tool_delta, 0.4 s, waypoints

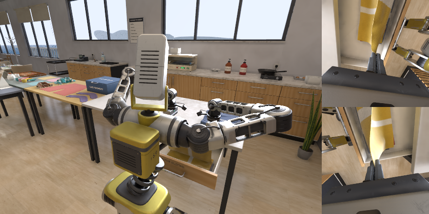R 282 513 793, -2 100 0, 49 1 87, 2. L 63 497 919, 1 100 -2, -50 -1 -87, 2. Base. Camera 1448, 0 37 93, 100 -1 0

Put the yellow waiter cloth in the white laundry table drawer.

R500461549505500500499 L499539550496500500498
